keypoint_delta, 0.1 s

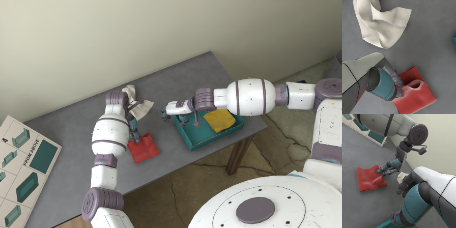R -22 1134 647, -7 100 2, -93 -7 36, 51, tips 22 22 153, 30 94 155, 6 94 155. L -211 1226 604, 32 67 -67, 29 -74 -61, 0, tips 21 -47 155, 30 -65 156, 5 -64 156. Base. Camera 2007, -3 85 52, 100 4 0

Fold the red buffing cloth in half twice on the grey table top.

R500500500504500499496499502t499500500i500500500m500500500 L501500500499500501499500501t501485495i499509496m501505497 B500500500
